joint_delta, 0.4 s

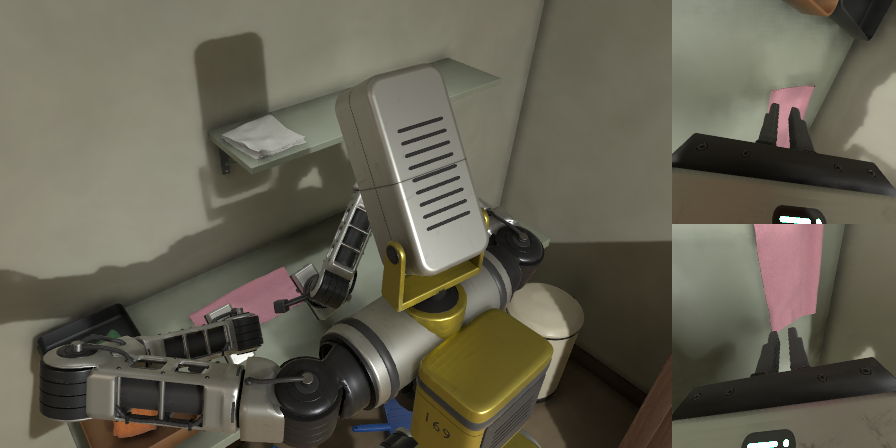R joints 104 5 -125 120 -128 87 32, 420 -51 55, 69 -21 -69, 72 11 69, 14. L joints 98 49 -125 135 24 -67 16, 431 159 53, 70 -9 -71, 71 -1 70, 15. Torso joints 322. Base. Camera -303 468 917, 61 -52 -60, -65 -76 0

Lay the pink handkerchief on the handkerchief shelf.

R520607496562457414495502 L522430533440629507466502
